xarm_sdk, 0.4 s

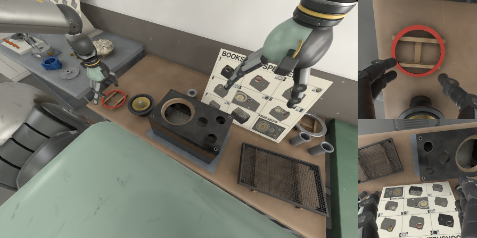R 411 -14 353, 0 0 -100, 0 100 0, 126, tips 0 -75 145, 23 74 147, 0 74 147, -23 74 147. L 334 591 101, 0 0 -100, 100 2 0, 68, tips 0 44 145, 23 -42 146, 0 -42 146, -23 -103 129. Base. Camera 112 38 587, 45 27 -85, 52 -85 0
right.set_servo_cartesian([410.6, -13.9, 353.3, -179.9, -0.1, -180.0])
right.set_gripper_position(850)
right.move_thumb(0.0, -75.3, 145.1)
right.move_index(23.0, 73.6, 146.7)
right.move_middle(0.0, 73.6, 146.7)
right.move_ring(-23.0, 73.6, 146.7)
left.set_servo_cartesian([333.7, 591.5, 101.0, -179.8, 0.2, 91.1])
left.set_gripper_position(461)
left.move_thumb(0.0, 44.0, 144.9)
left.move_index(23.0, -42.2, 146.5)
left.move_middle(0.0, -42.2, 146.5)
left.move_ring(-23.0, -102.5, 129.2)
base.move(0.0, 0.0, 0.0)

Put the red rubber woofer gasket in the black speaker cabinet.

left.set_servo_cartesian([332.4, 592.5, 91.0, -179.8, 0.2, 91.1])
left.move_thumb(0.0, 44.5, 145.1)
left.move_index(23.0, -42.2, 146.2)
left.move_middle(0.0, -42.2, 146.2)
left.move_ring(-23.0, -102.9, 129.4)
base.move(0.0, 0.1, 0.0)
